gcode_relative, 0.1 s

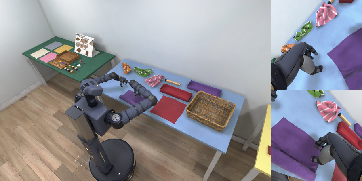R 544 -59 79, -22 0 -97, 97 -2 -22, 29, tips 14 19 125, 21 64 126, 4 62 125, -12 59 122, -28 69 109. L 583 162 86, -2 0 -100, -99 16 2, 27, tips 15 -18 124, 15 -76 125, 6 -43 74, -10 -40 66, -21 -39 59. Base. Camera -409 -896 1336, 54 49 -69, 59 -80 -10

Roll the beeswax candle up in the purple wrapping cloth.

T1 G91 G1 X5.1 Y-10.2 Z-1.4 A0.0 B-2.5 C0.0 S28.9
T2 G91 G1 X1.9 Y-9.1 Z-2.8 A0.0 B0.1 C2.0 S26.7
